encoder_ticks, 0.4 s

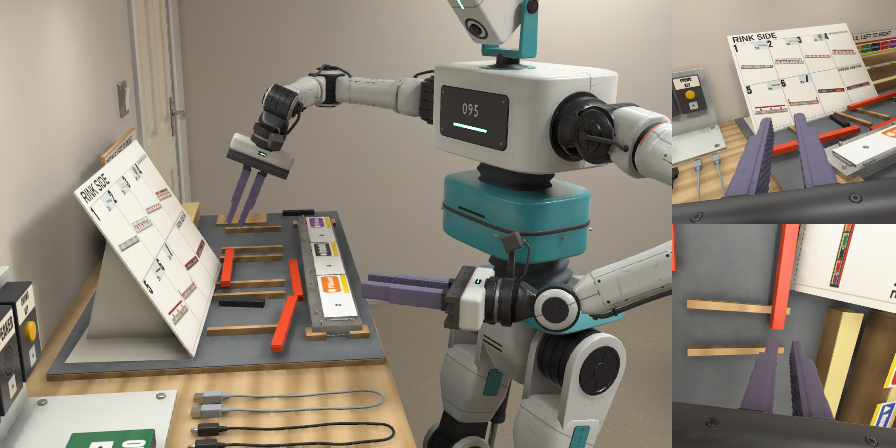R joints 95 67 -93 118 -110 83 -17, 486 -337 96, 36 -14 -92, 86 -33 39, 14. L joints 0 83 -36 119 -133 -28 15, 465 213 130, 70 -72 0, -72 -70 0, 24. Torso joints 399. Base. Camera 972 1128 531, -42 -86 -28, -90 44 -1
3124,2816,989,3393,796,2996,1858,14,2047,2988,1637,3407,536,1734,2216,24,399,0,0,2048

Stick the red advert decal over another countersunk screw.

3105,2791,978,3269,651,2882,1808,14,2048,2985,1636,3404,532,1733,2217,24,400,0,0,2048
